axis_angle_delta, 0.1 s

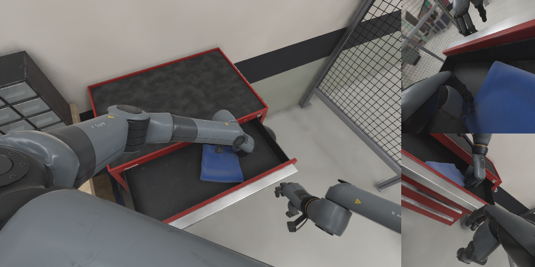R 392 -192 902, -6 -6 -100, 86 50 -8, 52, tips 16 13 123, 27 81 124, 6 81 125, -16 81 121. L 548 9 875, 11 14 -98, -13 98 13, 0, tips 16 -37 124, 24 -52 125, 6 -51 125, -13 -48 121. Camera 114 23 1663, 50 18 -84, 34 -94 0

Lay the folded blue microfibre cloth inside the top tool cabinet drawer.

right position: 0.1 0.0 0.0; thumb: 0.0 0.0 0.0; index: 0.0 0.0 0.0; middle: 0.0 0.0 0.0; ring: 0.0 0.0 0.0
left position: 0.0 0.0 0.0; rotation: -0.17 0.98 -0.05 0.1; thumb: 0.2 -1.5 -0.5; index: -0.1 0.9 -0.4; middle: 0.0 0.4 -0.2; ring: 0.0 0.0 0.0
